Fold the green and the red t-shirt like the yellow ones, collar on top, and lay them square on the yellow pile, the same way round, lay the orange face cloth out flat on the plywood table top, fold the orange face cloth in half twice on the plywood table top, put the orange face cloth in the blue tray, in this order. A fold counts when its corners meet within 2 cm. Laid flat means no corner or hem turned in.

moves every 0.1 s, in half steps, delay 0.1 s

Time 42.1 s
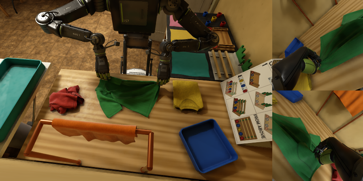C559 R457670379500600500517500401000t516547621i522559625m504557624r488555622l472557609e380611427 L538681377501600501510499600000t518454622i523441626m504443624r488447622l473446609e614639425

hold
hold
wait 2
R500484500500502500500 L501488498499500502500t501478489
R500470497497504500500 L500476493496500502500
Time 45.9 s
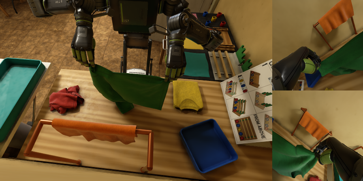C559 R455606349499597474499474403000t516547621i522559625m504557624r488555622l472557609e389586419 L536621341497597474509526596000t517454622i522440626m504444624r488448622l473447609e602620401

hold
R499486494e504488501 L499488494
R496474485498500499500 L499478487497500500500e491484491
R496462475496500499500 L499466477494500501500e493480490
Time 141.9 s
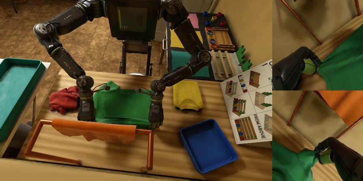C559 R447672303503595469508469405000t514547621i525554625m503558625r487550622l472552609e394605393 L522687308498596472509528596000t515456622i519442625m504446623r487448622l473446609e591639386

R500500534493500500500 L498496506497500500500
R501500543493500500500 L499496509497500500500
R503502544493500500500 L499498512494500501500
R504504542491500499500 L501500513494500501500
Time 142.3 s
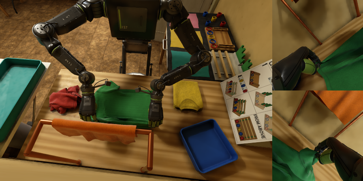C559 R448672311502593464507464407000t514547621i525554625m503558625r487550622l472552609e389608397 L522687310497595470509530595000t515456622i519442625m504446623r487448622l473446609e592640387

R504510542491502499500 L501502513492500501500
R504514542491502499500e488518513 L502502514490500500500
R504518540493502500500e493518510 L501504516492500501500
R503520537493504500500 L500504517492500501500
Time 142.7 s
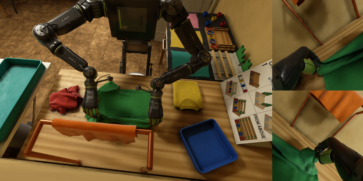C559 R448675320503591458506458410000t514547621i525554625m503558625r487550622l472552609e386613401 L522688312496593464509536593000t515456622i519442625m504446623r487448622l473446609e594643390

R503522534494504498500 L500506517492500501500
R503524534496504499500 L500508517492500501500
R503526534494502501500 L503510517493500500500
R506528533494502501500 L503508517493500500500
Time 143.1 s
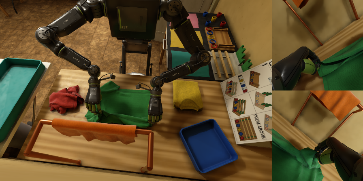C559 R449680327502589454503454412000t514547621i525554625m503558625r487550622l472552609e385619404 L522690315495591458509542590000t515456622i519442626m504446623r487448622l473446609e595645393

R503530530496502499500 L500510517494500501500
R503530527496502499500e505524503 L501510516494500501500
R500532524e506520502 L501512516496500499500
R502532521497502500500 L501510516496500499500
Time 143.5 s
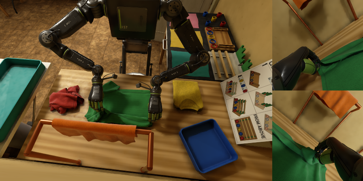C559 R450687332501587451502451413000t514547621i525554625m503558625r487550622l472552609e385624405 L523692318495589455509545589000t515456622i519442626m504446623r487448622l473446609e596648396

R502528518 L501508513
R502518511 L501504508
R501508506500502500500 L501502506499500502500
hold
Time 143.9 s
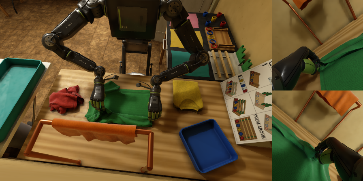C559 R450692335500587450501450413000t514547621i525554625m503558625r487550622l472552609e386628406 L523694320495588454508547588000t515456622i519442626m504446623r487448622l473446609e596649397

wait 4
R499498502
hold
R500498500
L499498502
hold
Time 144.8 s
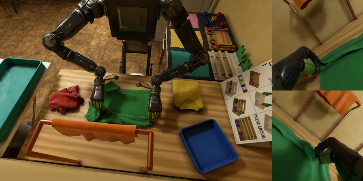C559 R450692334500587450501450413000t514547621i525554625m503558625r487550622l472552609e386628406 L523694320495588453508547588000t515456622i519442626m504446623r487448622l473446609e596649397

hold
Rt504521489 Lt503478489i501518493
Rt503512494i496490495m501495497r500504500l500504500 Lt502486494i501512496m501501500r500497500l499497500
Rt502495500i497501498m501502499r500507500l500508500 Lt501503500i502502498m500494501r500492500l500494500
Rt501483503i497510500m501507500r500512500l500514500 Lt499515503i501494500m500489502r501491500l500491500
Rt502480504i498511501m500507501r500508499 Lt499517503i501493500m500489502r500492500
